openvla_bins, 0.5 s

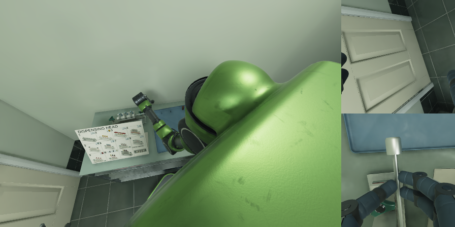R -200 -9 949, 6 60 80, 26 76 -60, 1, tips 0 -10 144, 12 8 146, -12 8 145. L -571 597 569, -65 18 74, 65 63 42, 126, tips 0 75 145, 12 -74 147, -12 -74 147. Base. Head -52 55. Camera 919, 0 -57 -82

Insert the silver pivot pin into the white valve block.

124 129 126 128 128 128 0 128 128 128 128 128 128 128 128 128 128 128 128 128 128 128 255 128 128 128 128 128 128 128 128 128 128 128 128 128 128
